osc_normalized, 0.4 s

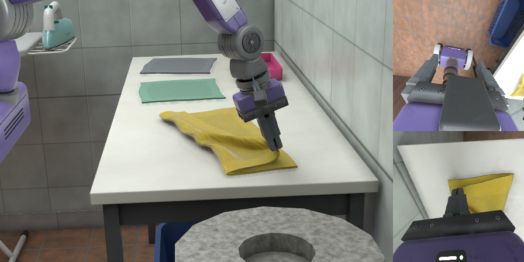R 46 -699 833, 5 -30 -95, -16 94 -30, 3. L 429 -13 1015, 0 0 -100, 0 -100 0, 94. Camera -1184 -518 1268, 95 -2 -31, -3 -100 -3

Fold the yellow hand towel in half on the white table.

[0.011, -0.070, -0.092, -0.010, -0.008, 0.009, 1.00, 0.000, 0.000, 0.000, 0.000, 0.000, 0.000, -1.00]
